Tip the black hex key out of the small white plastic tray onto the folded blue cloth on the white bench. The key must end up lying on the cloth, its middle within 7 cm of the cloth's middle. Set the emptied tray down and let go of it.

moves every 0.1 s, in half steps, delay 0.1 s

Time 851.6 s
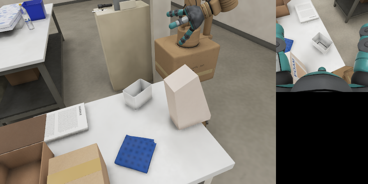C540 R536572443411545507528542586133t500420620i569540620m431540620e578506537

hold
R500504500
R500514500e500514500
R500528500e501532502
R500542500e501544502
R500552500e501546496
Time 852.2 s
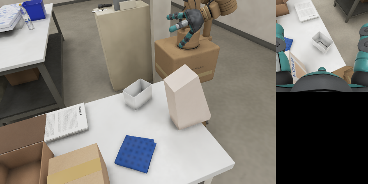C540 R536577443411545507528542586133t500420620i569540620m431540620e578509537

R500554500e500544494
R500548500e499542498
R499540503e501542502
R499540503e499544503
R500544500e500544500
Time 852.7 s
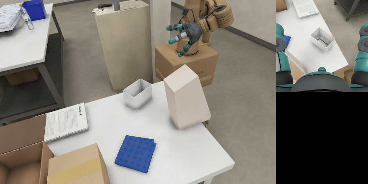C540 R536590443411545507528542586133t500420620i569540620m431540620e578523536

R500544500e499542498
R500540500e500542500
R500540500e501542502
R500538500e499542503
R500528500e499542509
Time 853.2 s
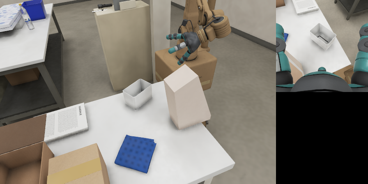C540 R536601443411545507528542586133t500420620i569540620m431540620e578532536

R501514502e499526509
hold
hold
hold
hold
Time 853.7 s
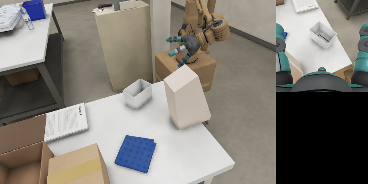C540 R536603443411545507528542586133t500420620i569540620m431540620e578537537

R498500501497502499500t500501500i499500500m501500500
R496500501496504499500t500504500i496498500m504498500
R497500503496504499500t500508500i493496500m507496500
R498502505493506498500t500510500i492495500m508495500
R494504507488512496500t500511499i491495499m509495499
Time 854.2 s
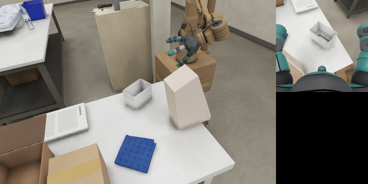C540 R535603444411546508531545584124t500427620i562536620m438536620e578537537

R491506510482518496500t500511499i491495499m509495499
R488508513475524496500t500511499i491495499m509495499
R488508515473526495500t500511500i491495500m509495500
R486508514472528493500t500511500i491495500m509495500
R487508511472528493500t500506500i495497500m505497500
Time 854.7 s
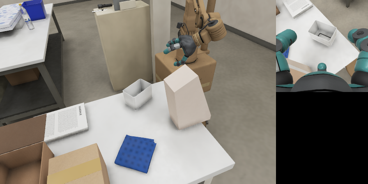C540 R532606447416552516549559564093t500444619i550529620m450529620e578537537

R487508511473528495500t500505500i496498500m504498500
R487508511473526495500t500501500
R486510509472526493500t500506499i493496499m507496499
R486510509472528493500t500501500i499499500m501499500
R488510507473528495500t500501500i498499500m502499500
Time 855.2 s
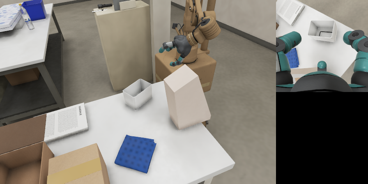C540 R529608450424561522565569533080t500450619i544525619m456525619e577537538

R488510507475528494500
R487510505475528494500
R487510505473528495500
R489512504473528495500
R489512504473528495500
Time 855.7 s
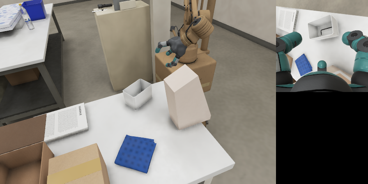C540 R526611451432569524571570501080t500450619i544525619m456525619e577537538

R487512500473528495500
R487512500475528494500
R489510500475528494500
R489510500473528495500
R489512500472528493500
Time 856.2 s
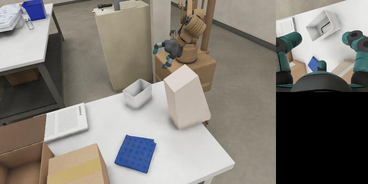C540 R523614451442578522569562463080t500450619i544525619m456525619e576537538

R489512500474528493500
R489512498475528494500
R489512498473528495500
R489512498473528495500
R491512499475528494500
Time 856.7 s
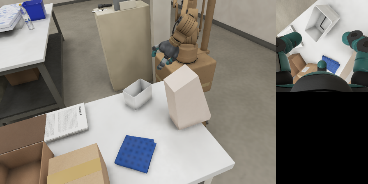C540 R520618451451586516558545432080t500450619i544525619m456525619e576537539

R490512497475528494500
R490512497475528494500
R489512498475530494500
R490512495473530495500
R488510496473528495500
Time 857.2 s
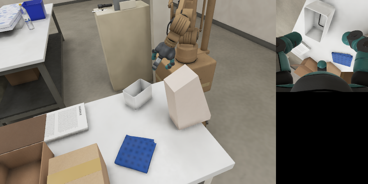C540 R517621450459591507538524411080t500450619i544525619m456525619e576537541

R490510497475528494500
R490512497475528494500
R490512497475528494500
R489512498475528494500
R489512498475530494500
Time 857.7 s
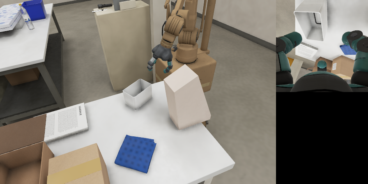C540 R515624449463593496517503401080t500450619i544525619m456525619e577537542

R490510497475530494500
R490510497473528495500
R490512497473528495500
R490512495474528493500
R490512495474528493500
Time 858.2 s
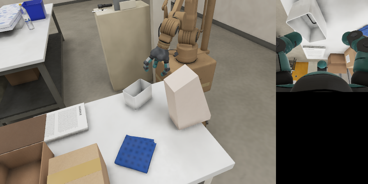C540 R512628448465592482487477404080t500450619i544525619m456525619e577537544

R490512495475530494500
R489510498475530494500
R489510498475528494500
R490510497474528493500
R490510497474528493500
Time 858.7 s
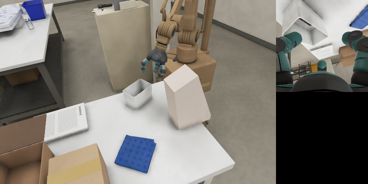C540 R509631447464589472464459416080t500450619i544525619m456525619e578537544

R490510497474528493500
R491510499474528493500
R491508499475530494500
R491508499475530494500
R493508498474528493500
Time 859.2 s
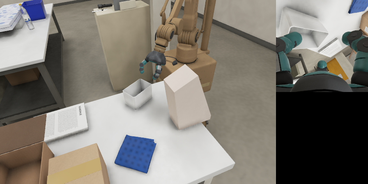C540 R507633446461583461441445441080t500450619i544525619m456525619e578537544

R494506500474526493500
R494506502474528493500
R494506502474528493500
R494506500474528493500
R496506499474526493500
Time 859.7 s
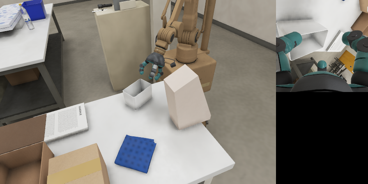C540 R505635446455576453426439473080t500450619i544525619m456525619e577537544

R497504499474524493500
R498504501478522493500
R498502501486516497500
R497500499491510499500
R500500500495506498500
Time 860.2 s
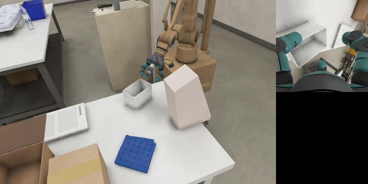C540 R504636446449568448420440500080t500450619i544525619m456525619e576537543

R500502500497504499500
hold
R500500500498500501500
hold
hold
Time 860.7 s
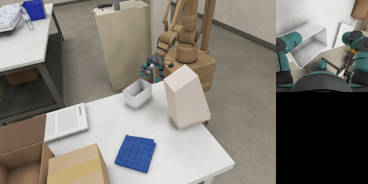C540 R504636446448568448420440502080t500450619i544525619m456525619e576537542

R496508501t500502500i499499500m501499500
R494520500t500505500i495497500m505497500
R489540500t500508500i493496500m507496500
R485556499t500510500i490495500m510495500
R484562497t500511500i490494500m510494500
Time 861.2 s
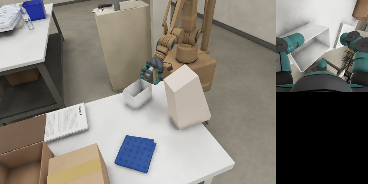C540 R502642446448567447420440502069t500455619i539523620m461523620e573537538

R488562496t500511500i490494500m510494500
R492556496t500502500i497498499m503498499
R492548496t500508497i489493495m511493495
R494540496t500502500i498499500m502499500
R497536497t500501500i499500500m501500500
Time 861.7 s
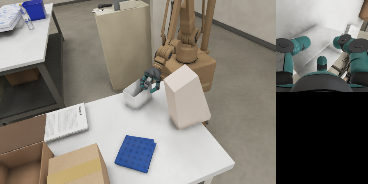C540 R499658445448567447420440502041t500468618i527515618m473515618e559543518

R499528498t500506498i492496497m508496497
R499522498t500499501i501501501m499501501
Rt500501500i499500500m501500500
Rt500506497i492496496m508496496
Rt500499501i501501501m499501501
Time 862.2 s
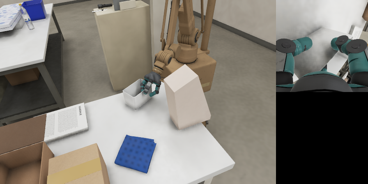C540 R499663444448568447420440502037t500470618i524514617m476514617e556546513

Rt500504499i495497498m505497498
R498500501t500496502i504502503m496502503
Rt500501501i500500502m500500502
Rt500501502
Rt500503501i498499501m502499501
Rt500504501i497498501m503498501
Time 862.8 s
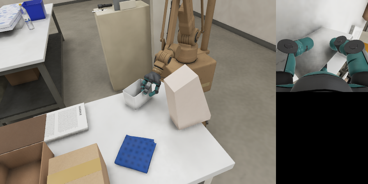C540 R499663444448568448420440502034t500472620i523513619m477513619e555546513

Rt500505500i496498500m504498500
Rt500505500i496497500m504497500
Rt500506500i494497503m506497503
Rt500506500i494497503m506497503
Rt500506500i493496501m507496501
